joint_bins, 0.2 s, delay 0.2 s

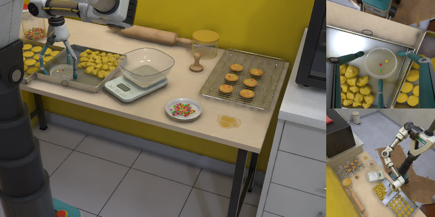R joints 56 0 -96 82 56 -81 7, 444 159 766, 0 0 -100, 17 98 0, 118, tips 0 -64 199, 56 32 200, -58 34 199. Torso joints 460. Base. Camera -647 -821 1608, 73 36 -58, 46 -89 2

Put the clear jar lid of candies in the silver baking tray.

130 129 130 132 130 124 130 169 128 128 128 128 128 128 128 128 128 128 128 128 128
